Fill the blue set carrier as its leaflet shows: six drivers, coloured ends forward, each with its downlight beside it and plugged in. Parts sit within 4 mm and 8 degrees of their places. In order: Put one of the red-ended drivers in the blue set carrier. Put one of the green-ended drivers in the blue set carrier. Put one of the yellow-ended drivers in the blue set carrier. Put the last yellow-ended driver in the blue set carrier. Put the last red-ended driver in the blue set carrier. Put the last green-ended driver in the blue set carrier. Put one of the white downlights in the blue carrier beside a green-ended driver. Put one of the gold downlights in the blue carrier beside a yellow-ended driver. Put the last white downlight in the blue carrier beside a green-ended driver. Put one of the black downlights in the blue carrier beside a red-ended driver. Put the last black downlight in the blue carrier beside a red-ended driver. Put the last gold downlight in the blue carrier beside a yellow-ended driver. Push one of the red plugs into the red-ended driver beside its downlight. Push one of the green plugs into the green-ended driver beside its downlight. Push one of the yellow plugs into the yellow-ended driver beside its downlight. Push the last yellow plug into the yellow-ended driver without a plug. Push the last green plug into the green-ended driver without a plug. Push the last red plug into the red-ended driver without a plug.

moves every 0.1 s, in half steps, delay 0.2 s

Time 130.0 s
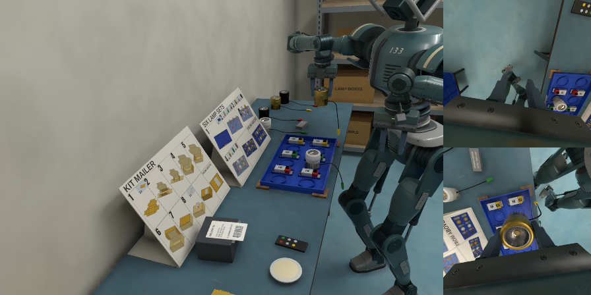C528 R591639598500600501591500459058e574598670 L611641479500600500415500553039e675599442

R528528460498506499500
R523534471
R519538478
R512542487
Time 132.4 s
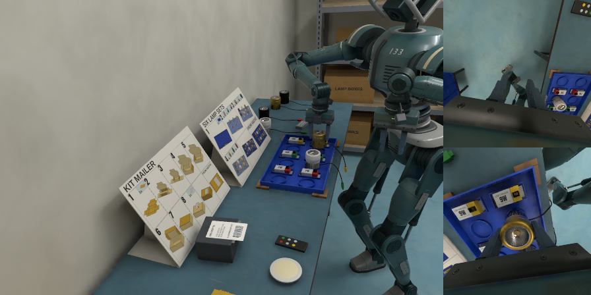C528 R586685593500600500589500454058e575618667 L611641479500600500415500553039e674600442

R500500500
hold
hold
hold
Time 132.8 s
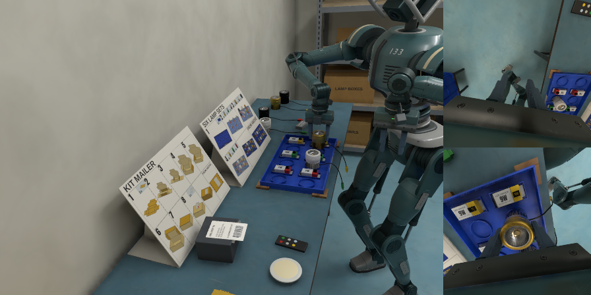C528 R586685593500600500589500454058e575618667 L611641479500600500415500553039e674600442

R498502499
R498506499
R497512497
R497514497
R498514499
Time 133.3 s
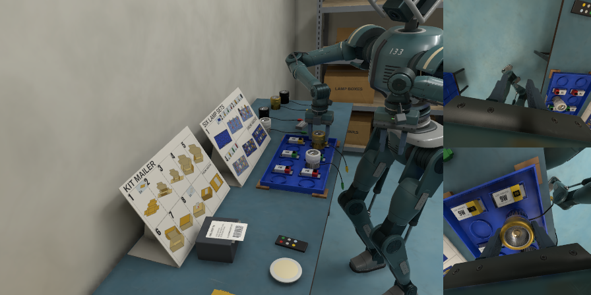C528 R586686593500600500589500454058e575619666 L611641479500600500415500553039e674600442

R500514500
R500514500
R500514500
R500510500
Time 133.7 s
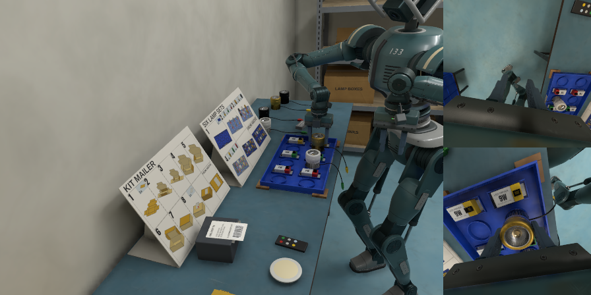C528 R585689592500600500589500454058e575621666 L611641479500600500415500553039e674600442

R500506500
hold
hold
R500500500
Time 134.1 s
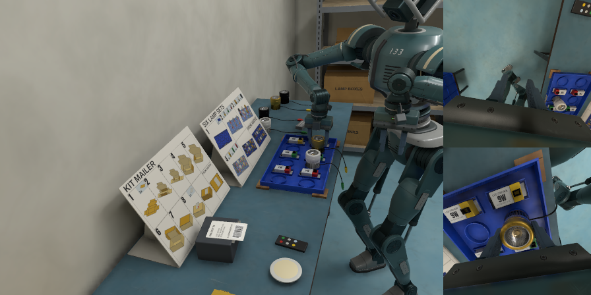C528 R585691592500600500589500454058e576621666 L611641479500600500415500553039e674600442

hold
hold
R500500500500500500514
R500500500500500500510
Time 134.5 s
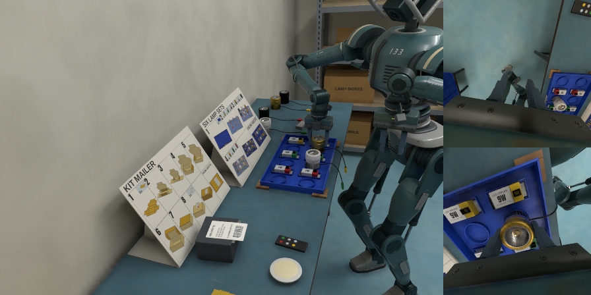C528 R585691592500600500589500454058e576621666 L611641479500600500415500553039e674600442

hold
hold
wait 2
R500488500
R500472500500500500506
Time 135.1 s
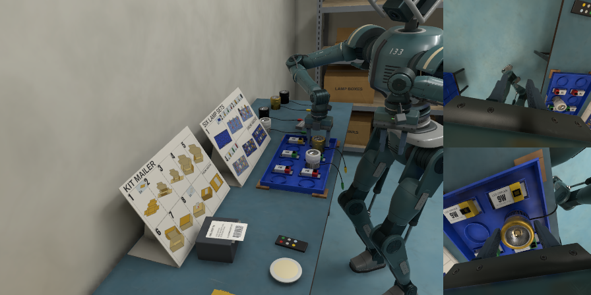C528 R585691592500600500589500454068e576621666 L611641479500600500415500553039e674600442

R500452500
R497438503500498500504
R489440518501492498500
R479452536502486499500
